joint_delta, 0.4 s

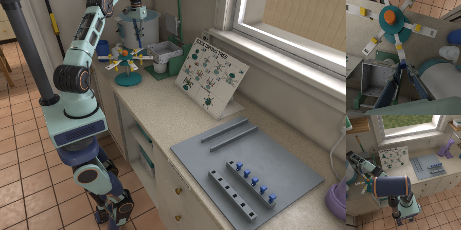R joints -47 53 -11 40 9 87 11, 513 450 229, 0 0 -100, -48 88 0, 19. Torso joints 431. Base. Camera -48 -913 793, 39 67 -63, 86 -51 0

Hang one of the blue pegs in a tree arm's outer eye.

R499503499503500498505481 B500500500
